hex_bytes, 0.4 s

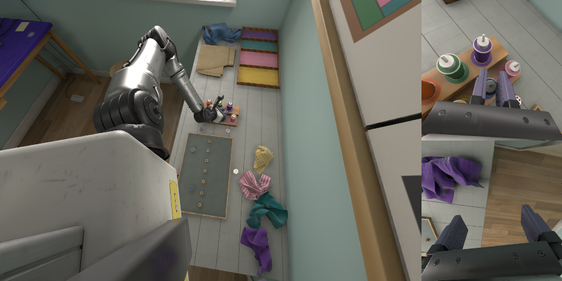R 194 667 -345, 0 100 0, 20 0 -98, 94. L 77 721 457, 66 59 47, 59 -1 -81, 18. Head 79 69. Camera 816, 0 93 36, 100 0 0

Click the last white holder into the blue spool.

8007FF8008008008000007CB7F8825800800800E8A800800
